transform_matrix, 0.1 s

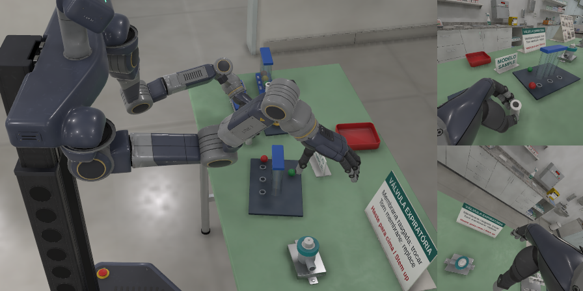R 620 -253 1226, 0 0 -100, 100 0 0, 96, tips 15 -12 123, 21 106 124, 4 106 125, -13 107 122, -28 104 102. L 468 307 855, -6 -63 -78, -98 19 -8, 15, tips 14 -29 124, 24 -61 125, 6 -57 126, -10 -43 56, -22 -41 51. Base. Camera 409 -1283 2204, -2 75 -66, 100 2 0
right matrix: 0.000 1.000 0.001 0.620 1.000 0.000 0.002 -0.253 0.002 0.001 -1.000 1.226; gripper: 0.096; thumb: 0.015 -0.012 0.123; index: 0.021 0.106 0.124; middle: 0.004 0.106 0.125; ring: -0.013 0.107 0.122; little: -0.028 0.104 0.102
left matrix: -0.204 -0.977 -0.059 0.468 -0.754 0.195 -0.628 0.307 0.625 -0.084 -0.776 0.855; gripper: 0.015; thumb: 0.014 -0.029 0.124; index: 0.024 -0.061 0.125; middle: 0.006 -0.057 0.126; ring: -0.010 -0.043 0.056; little: -0.022 -0.041 0.051
base: 0.000 0.000 0.000

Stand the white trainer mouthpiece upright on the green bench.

right matrix: 0.000 1.000 0.002 0.620 1.000 0.000 0.002 -0.253 0.002 0.002 -1.000 1.226
left matrix: -0.203 -0.977 -0.059 0.468 -0.754 0.195 -0.628 0.307 0.625 -0.083 -0.776 0.855; gripper: 0.018; thumb: 0.014 -0.027 0.124; index: 0.024 -0.063 0.125; middle: 0.006 -0.059 0.126; little: -0.021 -0.041 0.051
